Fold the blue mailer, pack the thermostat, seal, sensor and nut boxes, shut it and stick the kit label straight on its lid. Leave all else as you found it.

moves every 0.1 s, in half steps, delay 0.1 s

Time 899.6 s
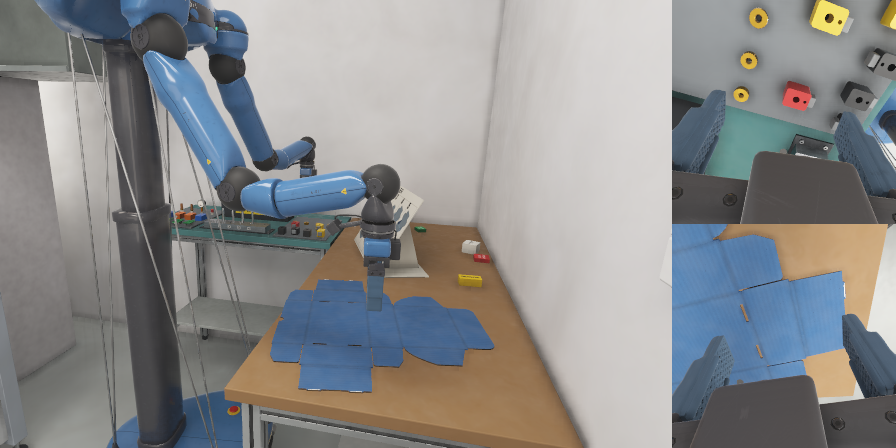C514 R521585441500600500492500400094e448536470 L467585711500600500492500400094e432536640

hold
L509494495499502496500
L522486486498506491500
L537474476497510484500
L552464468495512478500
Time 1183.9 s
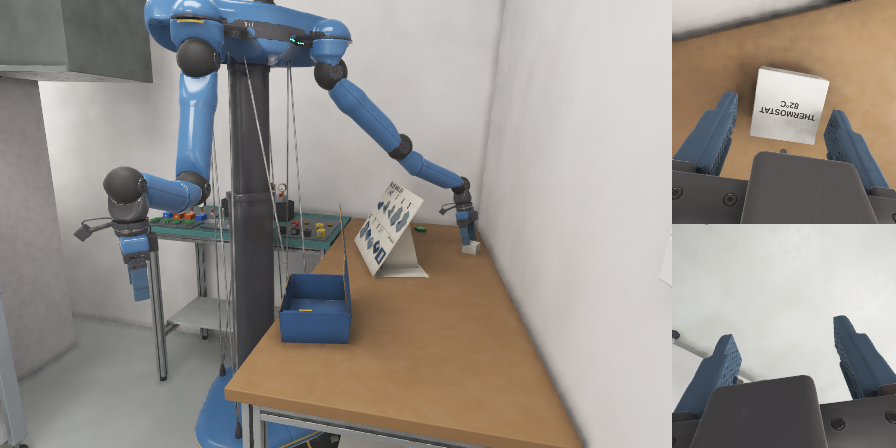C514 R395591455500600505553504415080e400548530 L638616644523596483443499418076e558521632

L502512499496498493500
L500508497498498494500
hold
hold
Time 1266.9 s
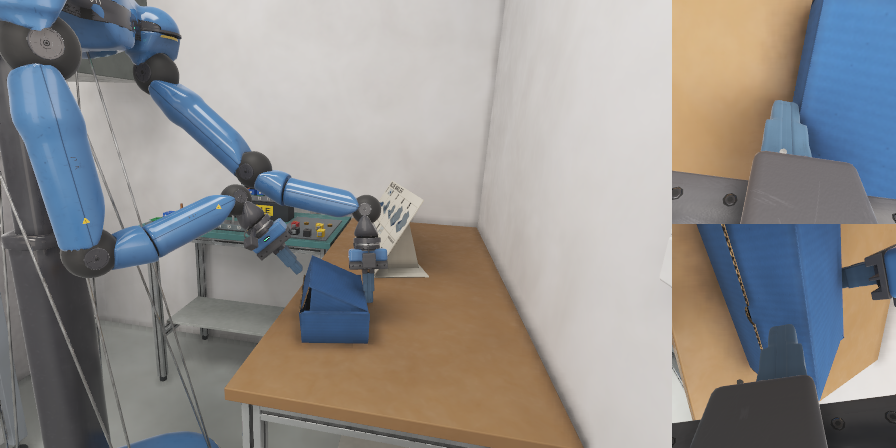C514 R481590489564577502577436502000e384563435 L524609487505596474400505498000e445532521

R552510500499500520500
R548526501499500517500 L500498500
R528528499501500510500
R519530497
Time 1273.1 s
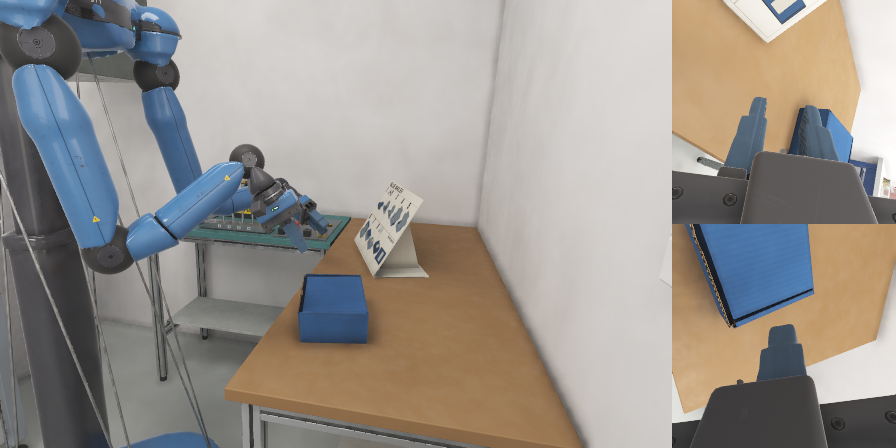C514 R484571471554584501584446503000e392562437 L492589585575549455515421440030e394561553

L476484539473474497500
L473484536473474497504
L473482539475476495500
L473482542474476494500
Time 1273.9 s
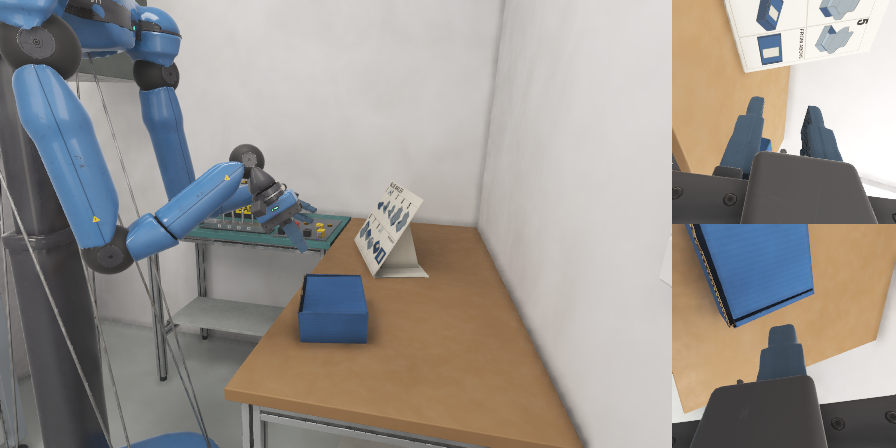C514 R484571471554584501584446503000e392562437 L481582603591528471524404485034e386562551

L490494513
L498498504497498500500
hold
L502500499500500500505
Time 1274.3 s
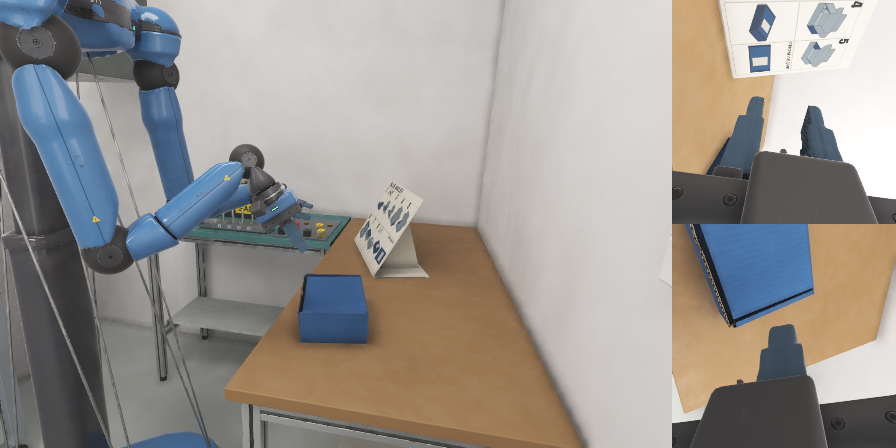C514 R484571471554584501584446503000e392562437 L478580606594524475523403494034e386562551

L499500498500500500497
L499500498
hold
hold
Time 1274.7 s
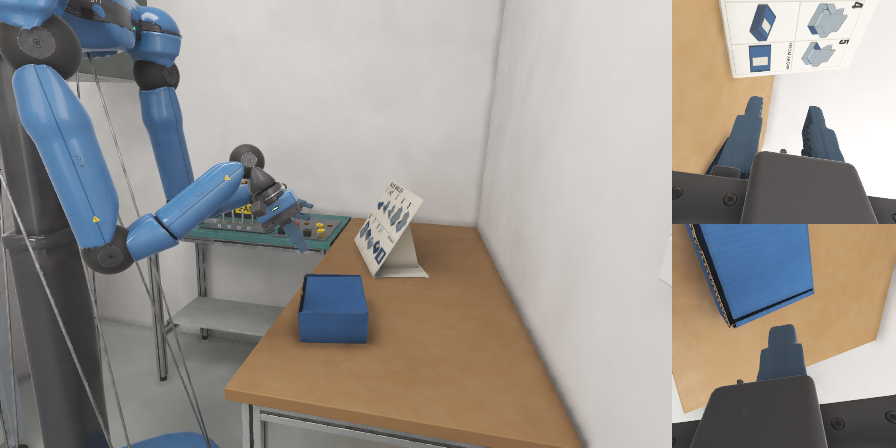C514 R484571471554584501584446503000e392562437 L478580606594524475523403494036e385562551

B501502500
B503507500
B506515500
B510523501
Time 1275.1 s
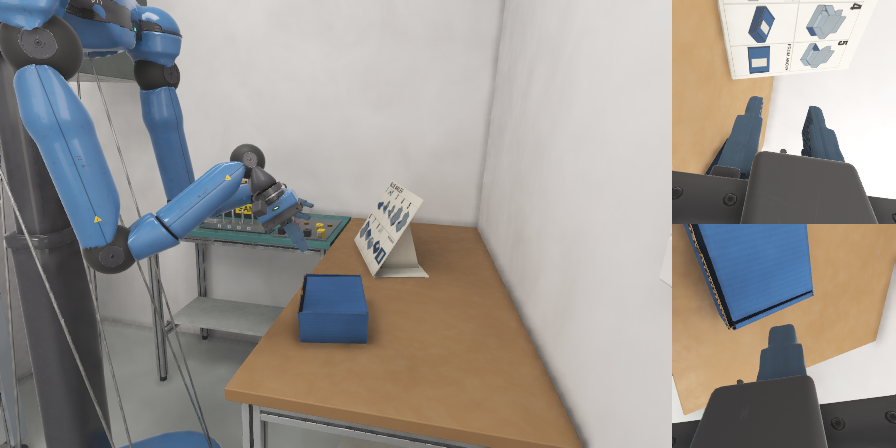C514 R484570472555584501584445502000e392562438 L479580607594524475523403493036e386562552

L502504509500500500500 B513531501
B516538501
L502504506 B518545501
B521550501
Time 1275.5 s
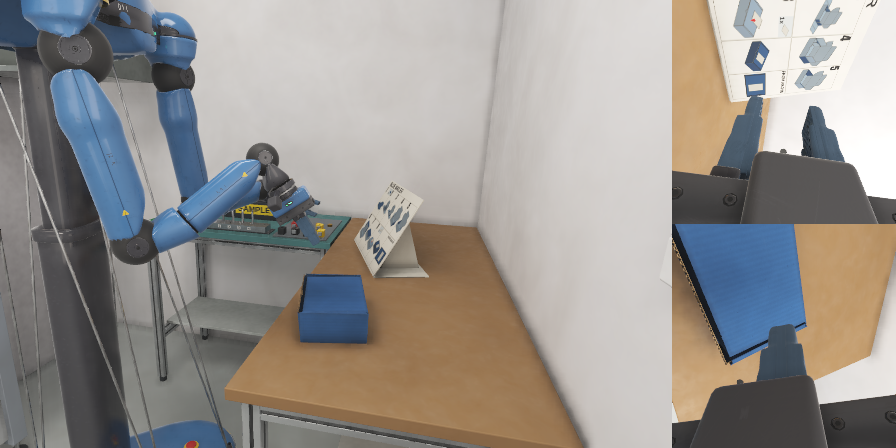C514 R491571488554584501584446503000e398562452 L485580623594524475523403493036e391562565

B522554501
B524557501
B525560501
B526563502
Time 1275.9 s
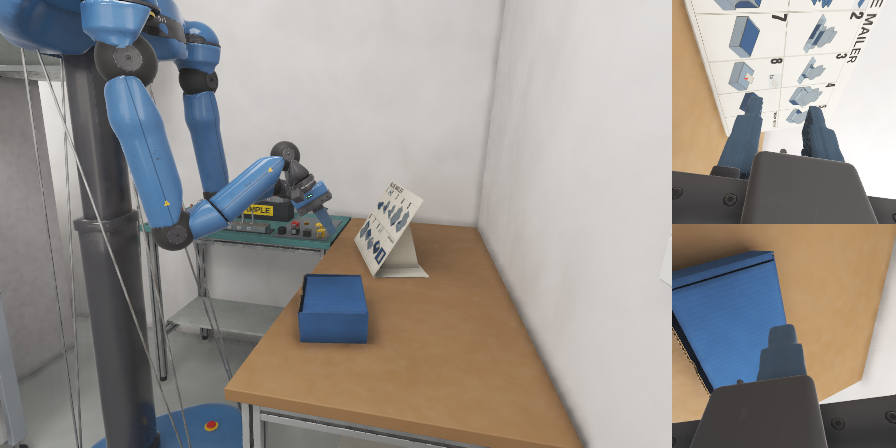C514 R501570513554584501584446503000e408562475 L495580648594524476523403493036e401562589

B526564502
B527563501
B526561501
B524559502
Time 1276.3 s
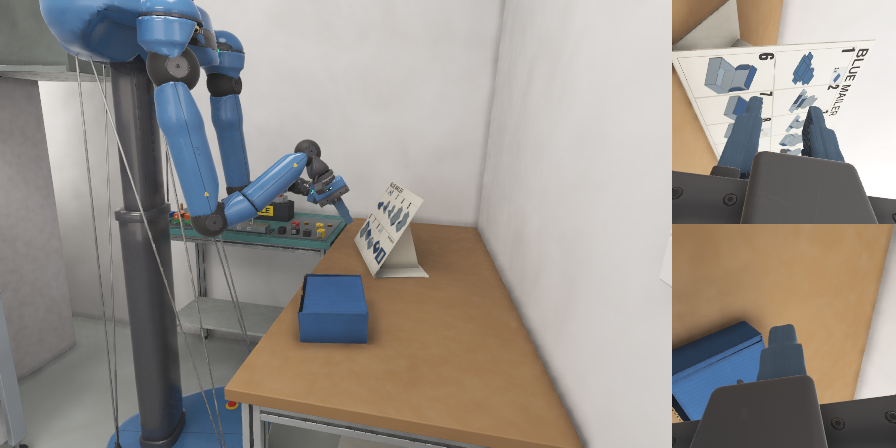C514 R513571542554584501584446504000e420562503 L506580677594524476523403494036e412562617

B523556501
B522551501
B519546501
B516541501
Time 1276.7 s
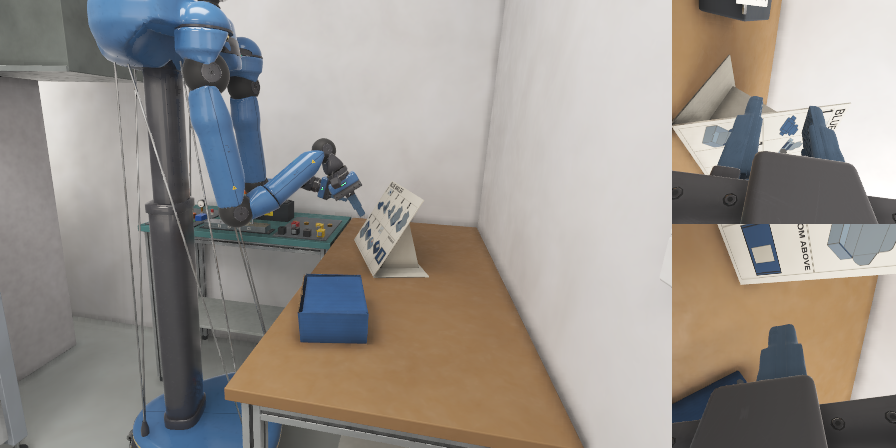C514 R523571567554584501584446504000e430562529 L516580702594524476523403494036e423562642

B514535501
B512527501
B508518500
B505511500
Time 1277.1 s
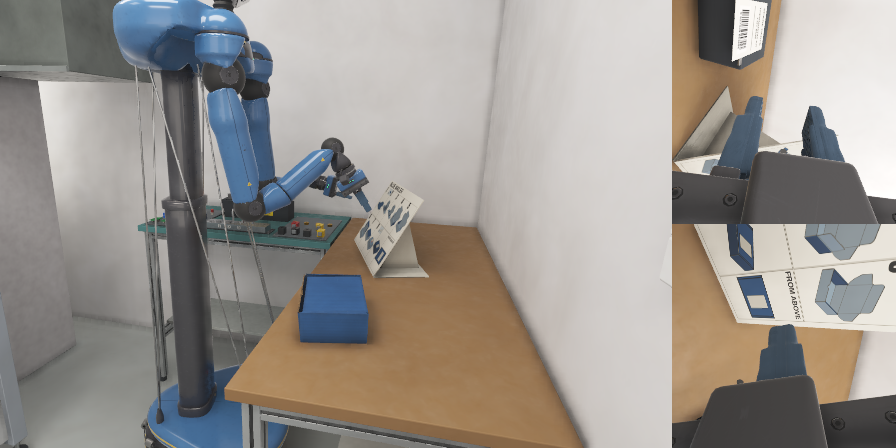C514 R529571582554584501584446504000e437562545 L521581717594524476523403494036e429562658

hold
hold
hold
hold
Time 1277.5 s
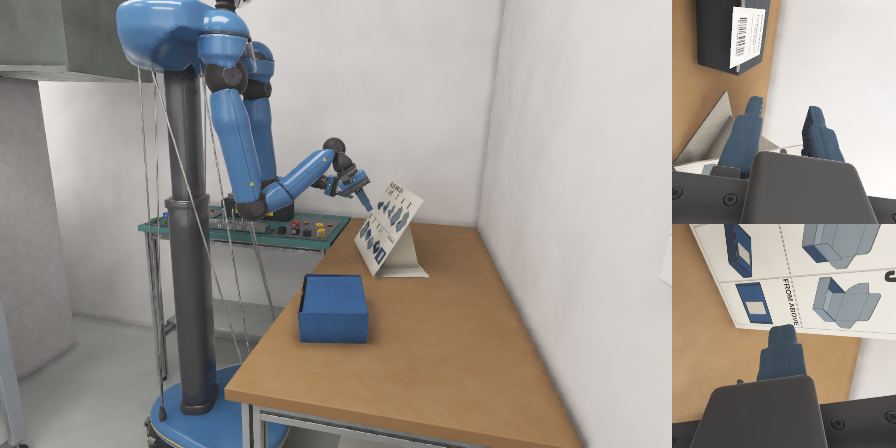C514 R530571583554584502584446504000e438562547 L522580718594524477523403494036e430562661

hold
hold
hold
hold
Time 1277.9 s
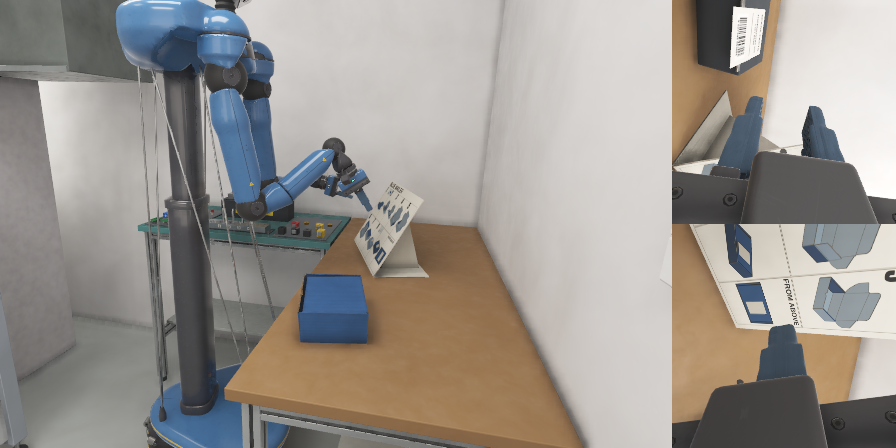C514 R530571583554584502584446504000e438562547 L522580718594524477523403494036e430562660

hold
L510510499
L524524503499502498503
L536540506499502496500
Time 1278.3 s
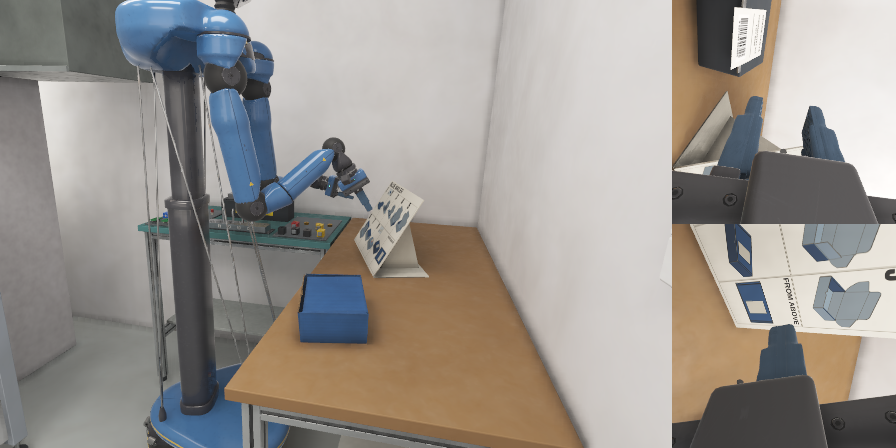C514 R529570583554584502584446504000e438562547 L523582718594524476523403494036e430562661

L545550506499502496496
L549556505499502496500
L551556504499502496495
L551558501500502497495
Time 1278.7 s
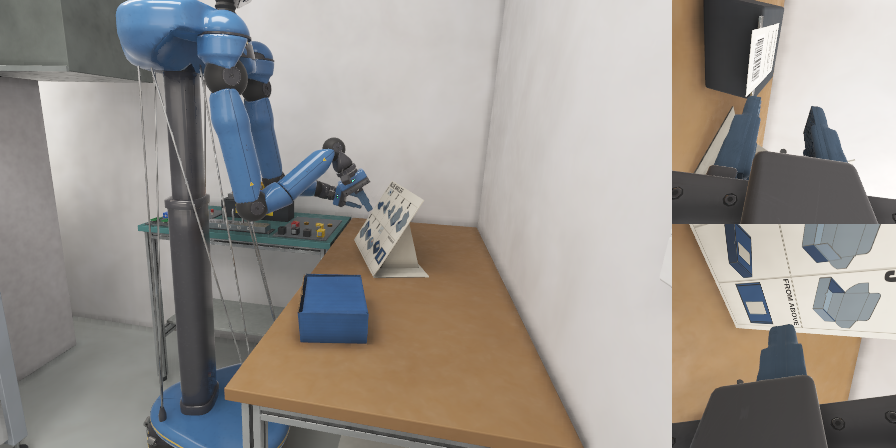C514 R530571583554584502584446504000e438562547 L534593719595520474519402495032e436560668

L550556499500502497500
L541544502
L528530502499500498500
L513516502500500500496
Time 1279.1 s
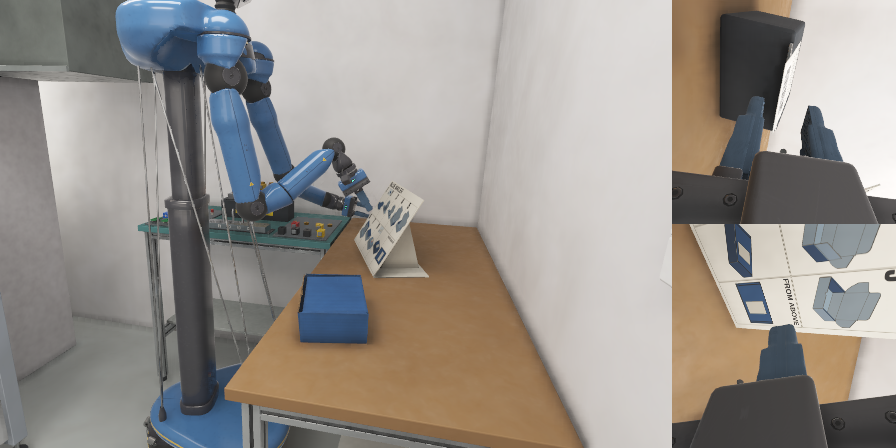C514 R530571583554584502584446504000e438562547 L544604719595517473516402495034e446555678

L503504500
hold
L499500498500500500506
L499500498
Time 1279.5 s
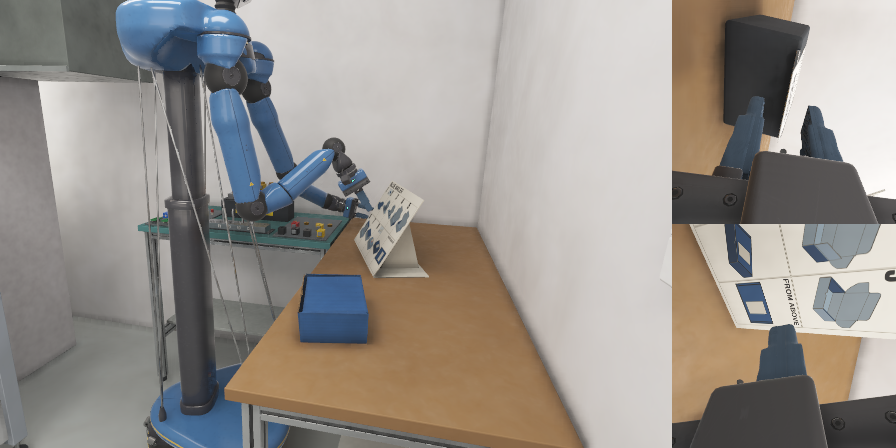C514 R530571583554584502584446504000e438562547 L545605719595517473516402495030e448553681

hold
L500500500
hold
hold
hold
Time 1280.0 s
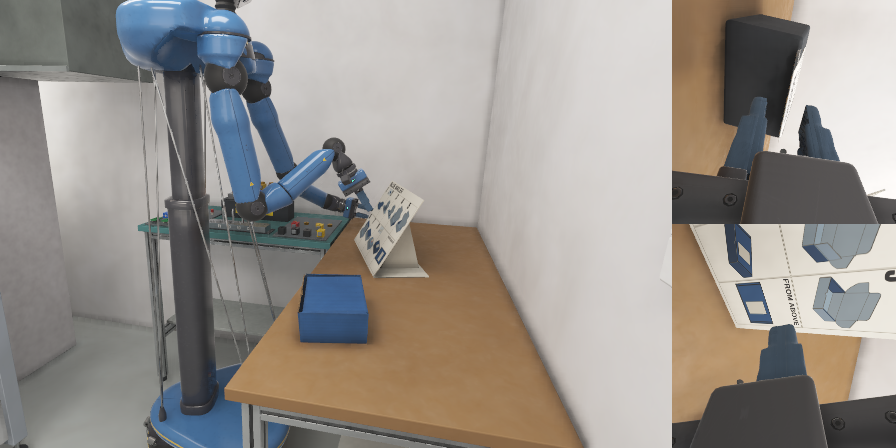C514 R530571583554584502584446504000e438562547 L545605719595517473516401495030e448553681

L516498491499500498484
L532496485
L532496488499500498500
L522498492
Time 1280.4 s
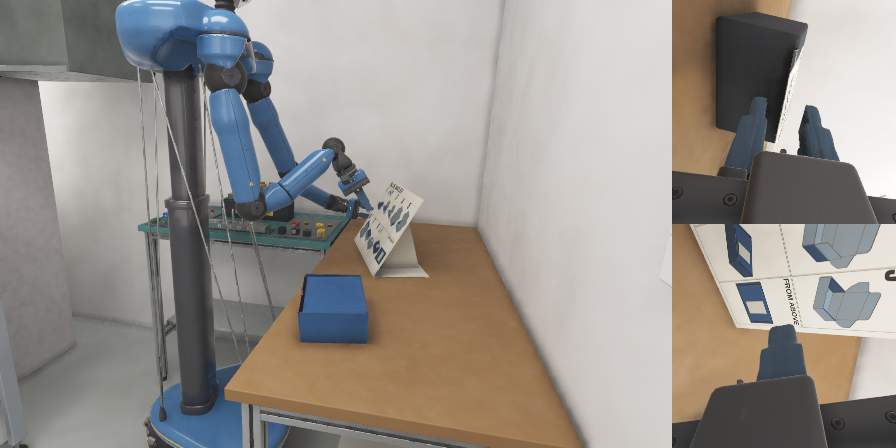C514 R530571583554584502584446504000e438562547 L549605717595516472515401495023e450552681

L512500495
L506498498
L504498499
hold
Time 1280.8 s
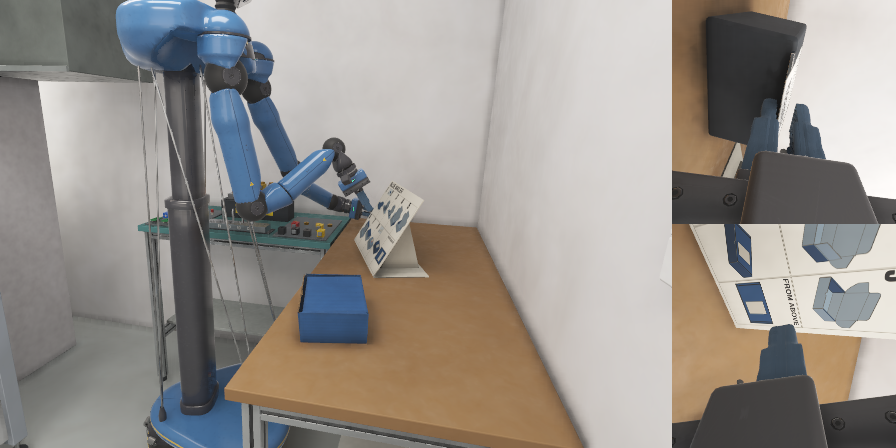C514 R530571583554584502584446504000e438562547 L552605716595516472515401496014e452551682

hold
L500498500500502500486
hold
hold
